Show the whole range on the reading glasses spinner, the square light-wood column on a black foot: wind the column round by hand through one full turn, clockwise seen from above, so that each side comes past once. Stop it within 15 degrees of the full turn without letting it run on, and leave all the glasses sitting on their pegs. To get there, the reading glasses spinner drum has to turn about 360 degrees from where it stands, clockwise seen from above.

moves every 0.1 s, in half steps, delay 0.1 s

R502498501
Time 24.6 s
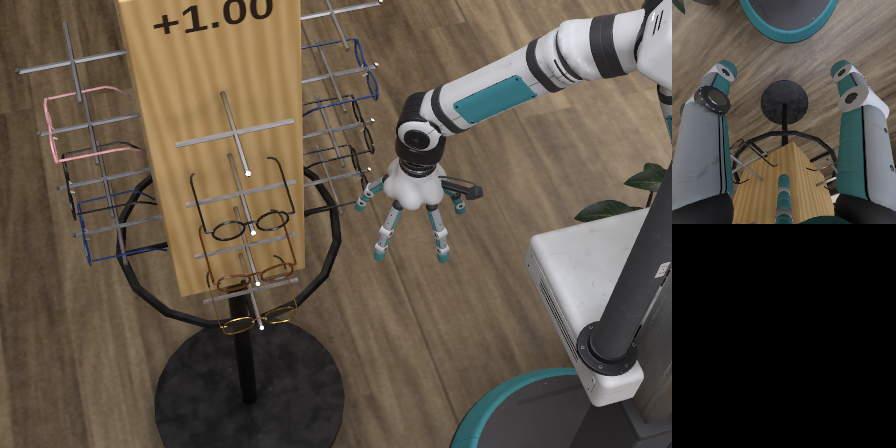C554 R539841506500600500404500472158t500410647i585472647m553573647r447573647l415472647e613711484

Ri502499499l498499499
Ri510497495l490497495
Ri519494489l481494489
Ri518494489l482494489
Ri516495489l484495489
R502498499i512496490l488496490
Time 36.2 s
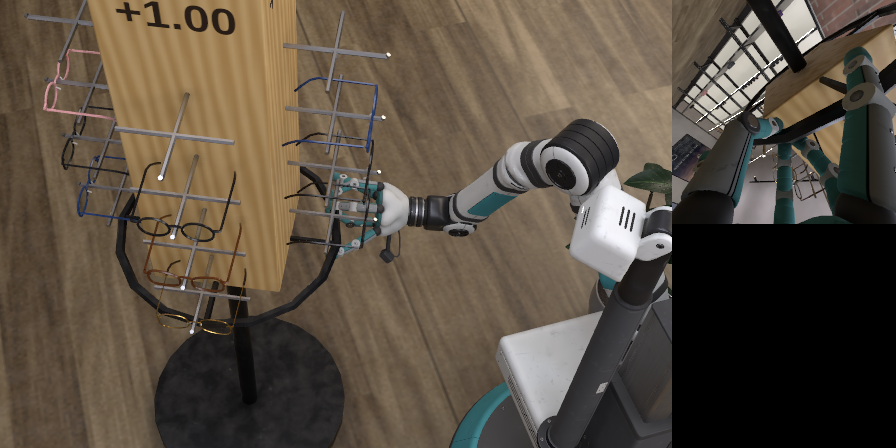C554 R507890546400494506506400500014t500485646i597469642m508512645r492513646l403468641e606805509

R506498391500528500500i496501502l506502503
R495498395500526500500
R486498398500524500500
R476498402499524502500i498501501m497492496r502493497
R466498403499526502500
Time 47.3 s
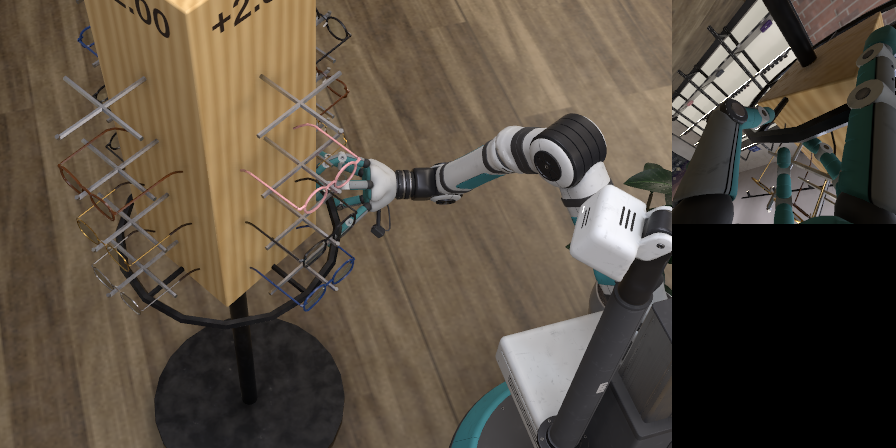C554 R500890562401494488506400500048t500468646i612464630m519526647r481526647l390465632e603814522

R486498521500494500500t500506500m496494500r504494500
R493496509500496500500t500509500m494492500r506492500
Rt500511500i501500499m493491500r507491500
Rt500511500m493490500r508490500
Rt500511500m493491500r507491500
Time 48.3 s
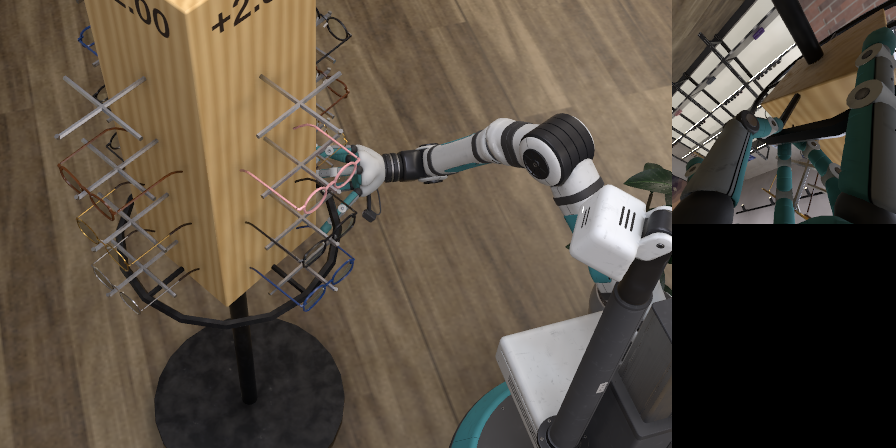C554 R496891568402494482506400501016t500485645i610464632m509513646r490514646l391464632e601819526

R539500453500516500500i494502505r504492496l507502505
R543500437500520500500i495502504
R545500421500522500500l503501502
R541498408500526500500l505502503
R534498397499528502500i498500501m497493496r503492496l506502503
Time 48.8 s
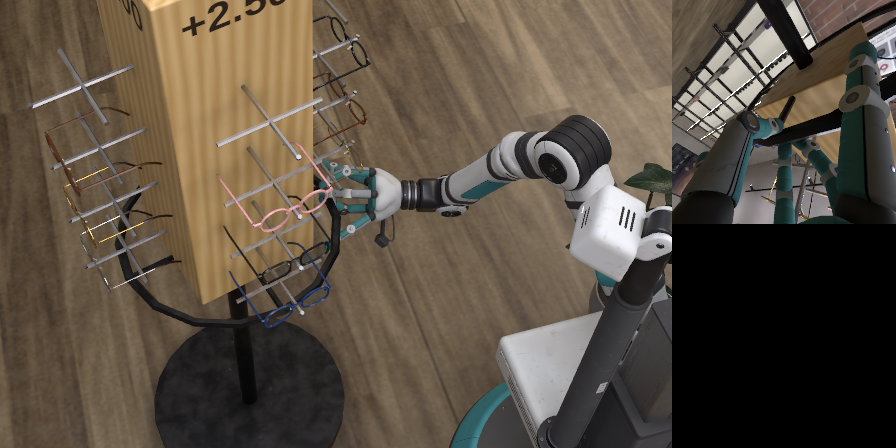C554 R504891554400494498506400500015t500485645i601467639m508513646r491514646l399467639e605808515

R523500390499528502500
R511500389500528500500r502493497l505501503
R500500392500528500500i498501501l506502503
R491500395500526500500i497501502m498492497
R481500399500524500500
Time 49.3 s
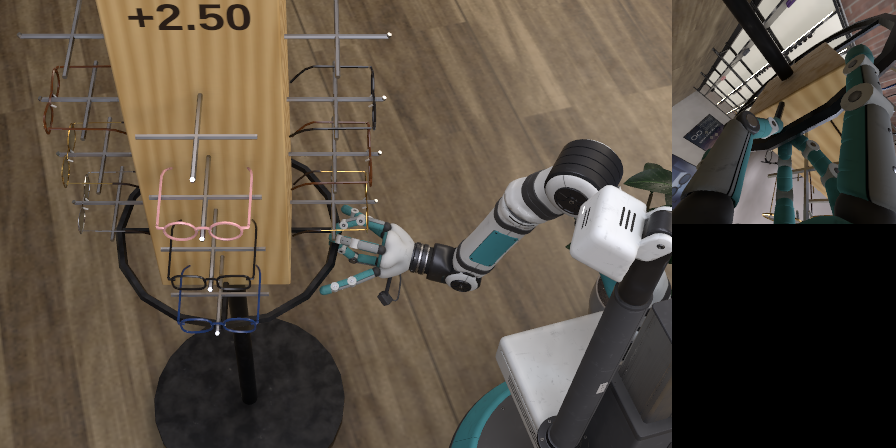C554 R508890527403493525506400499015t500485645i599468640m508513645r492513646l407470643e603800494

R470500402500526500500i497501502m499491496r501493497
R459500403500526500500
R448500406500526500500
R438500411500528500500
R428500417500528500500
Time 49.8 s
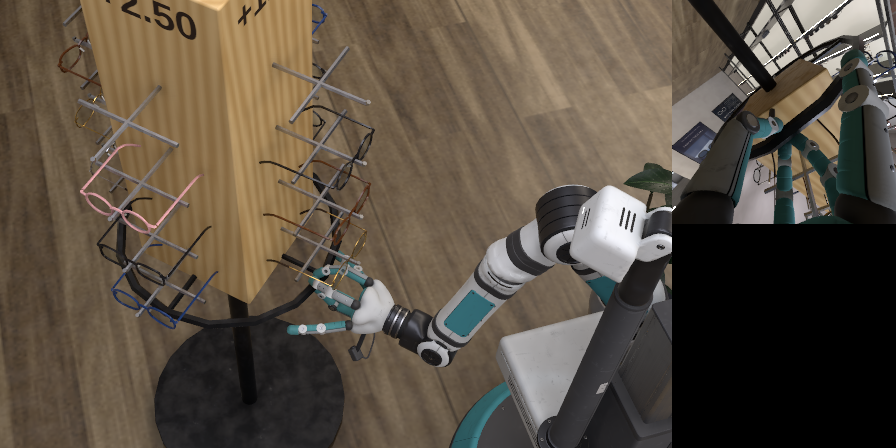C554 R498890502413493548506400497015t500484646i595469643m508513646r492513646l411471645e596802473

R420500425498526499500
R416500436498524499500t500509495m500490496r500494498
R419500448501522498500
R429500463501520498500
R443500475500514500500m501489495
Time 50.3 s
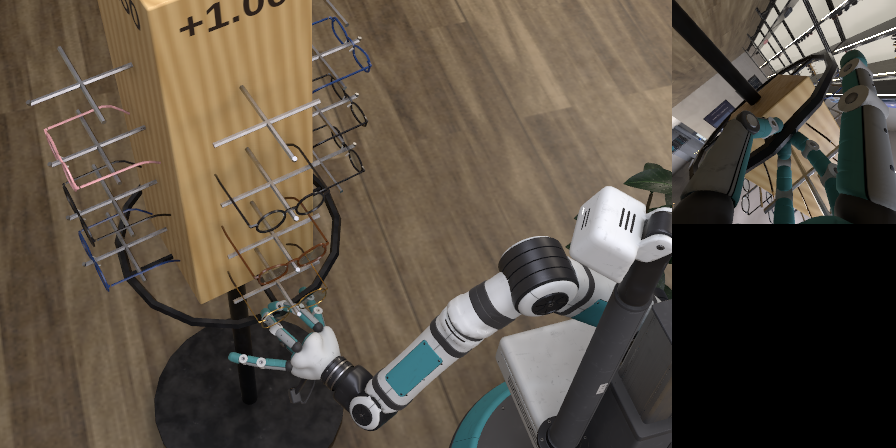C554 R477890485428493569505400495015t500484646i595469643m508513646r491513646l411471645e583814458

R461500485500508500500
R478500490498504499500
R491500493498502499500
R497500495
hold
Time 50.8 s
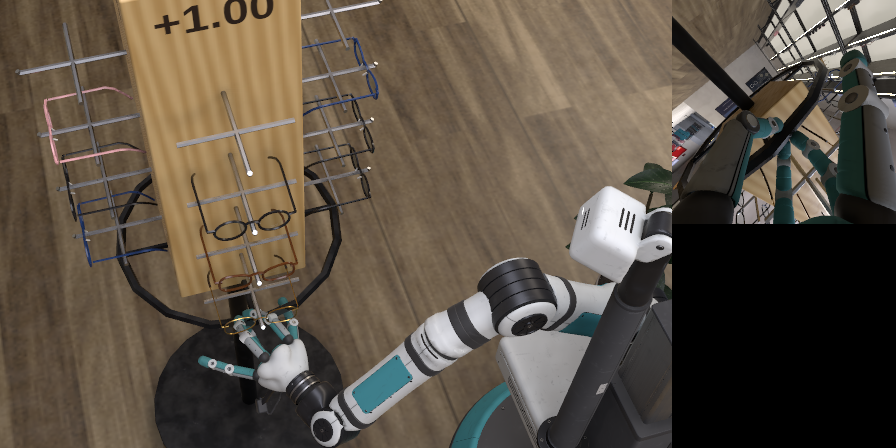C554 R467890482435494575504400495015t500484646i595469643m509513646r491512646l411471645e577821455

hold
hold
R502500494500500500500t500506496m499494497r501496498
R502500494500502500500t500501499m500498499r500499499
R504500493500504500500t500499500m500501500r500501500
R505500491500504500500m501501500
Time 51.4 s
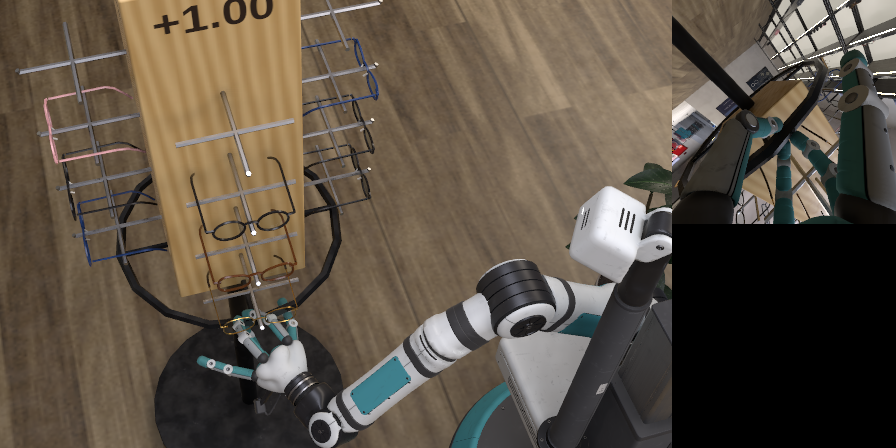C554 R467891482436494576504400495017t500484646i595469643m509513646r490513646l411471645e577822455

R506498487500500500500t500499500r500500499
R512498481500494500500t500499500m501501500
R521498462500486500500t500496500m503503500r498501499
R530500446500480500500t500492500i507498495m505506500r495506500l490497495
R542504433500476500500t500489501i512496491m507509501r493509501l487496492
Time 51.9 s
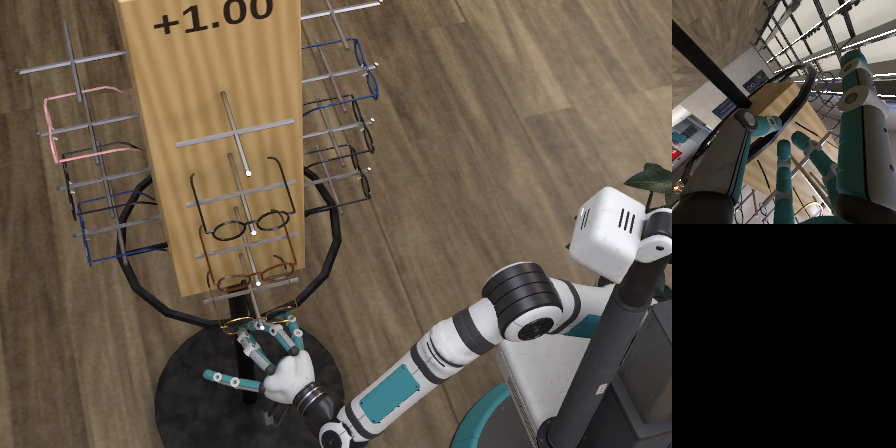C554 R470891474431494572504400495021t500481646i595469643m511515646r489515646l410471645e579820453

R548512426500474500500t500489501i513496490m507510501r493510501l487496492
R550518429498476499500i511497491l487496491
R547520437498478499500i508498494m503504500l490497492
R537516452498482499500l491497493
R526512468500488500500i503499497
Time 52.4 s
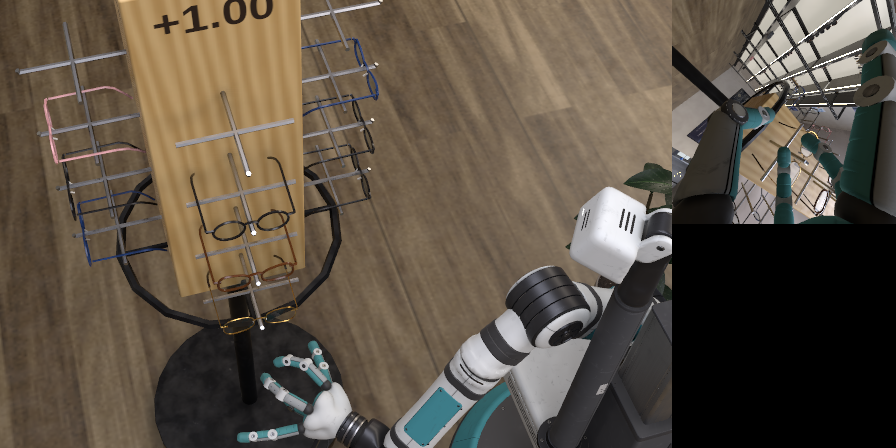C554 R482895455416495555504400497047t500469647i611464631m518526647r482525647l392465633e587815447

R515506485500494500500
Rl499499499
hold
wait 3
R501500504
hold
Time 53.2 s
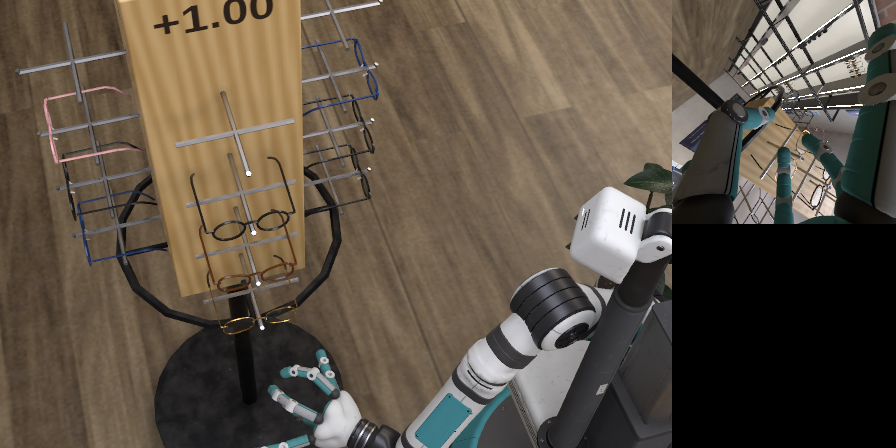C554 R485896452414495551504400498047t500469647i613464629m518526647r481526647l387463629e588814446

hold
hold
hold
hold
hold
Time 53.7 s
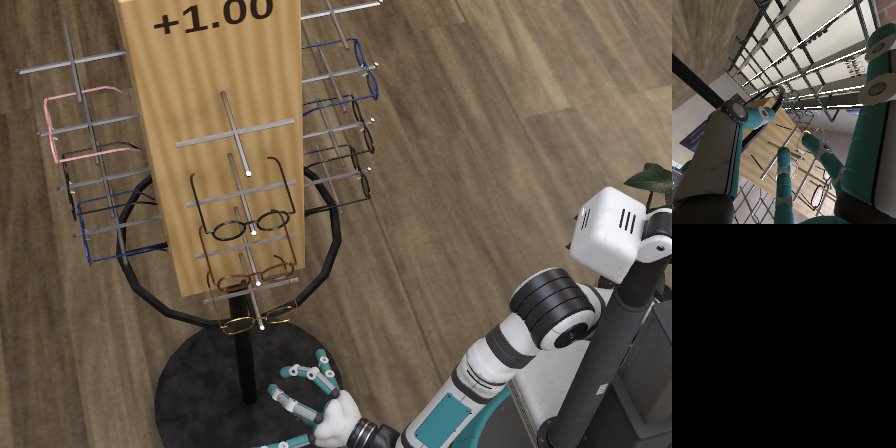C554 R485897453414495551504400498047t500469647i613464629m518526647r481526647l387463629e588814446

hold
hold
hold
hold
hold
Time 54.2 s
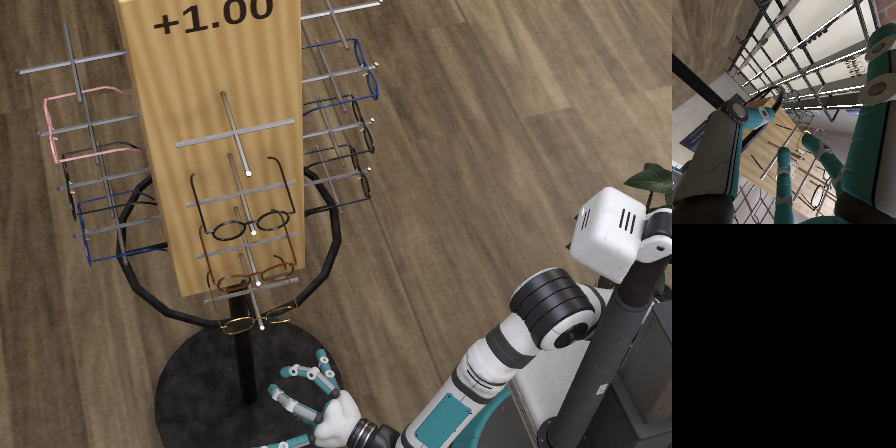C554 R485897453414495551504400498047t500469647i613464629m518526647r481526647l387463629e588814446

done
